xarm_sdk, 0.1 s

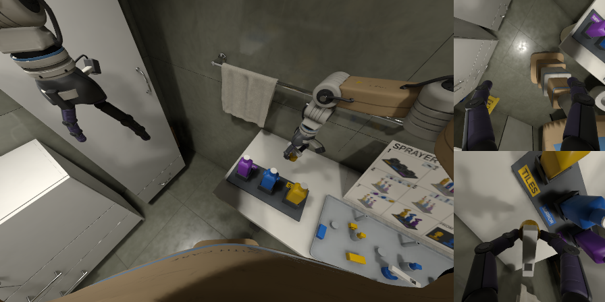R 462 -298 158, 0 1 -100, -36 93 0, 28, tips 0 -23 146, 0 22 146. L 343 256 426, 0 0 -100, 0 -100 0, 126, tips 0 75 146, 0 -74 147. Base. Camera 92 -3 686, 61 -2 -79, -3 -100 0
right.set_servo_cartesian([461.8, -298.1, 158.1, 179.7, 0.4, -158.6])
right.set_gripper_position(188)
right.move_thumb(0.0, -22.8, 145.8)
right.move_index(0.0, 21.6, 146.5)
left.set_servo_cartesian([342.6, 256.3, 425.8, -179.9, 0.2, 0.0])
left.set_gripper_position(850)
left.move_thumb(0.0, 74.6, 146.0)
left.move_index(0.0, -74.1, 146.5)
base.move(0.0, 0.0, 0.0)

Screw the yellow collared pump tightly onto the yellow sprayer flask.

right.set_servo_cartesian([466.6, -264.0, 186.7, 179.6, -0.1, -168.6])
right.set_gripper_position(88)
right.move_thumb(0.0, -9.3, 141.1)
right.move_index(0.0, 1.7, 139.5)
left.set_servo_cartesian([342.6, 256.9, 425.8, -179.9, 0.1, 0.0])
base.move(0.0, -0.1, 0.0)
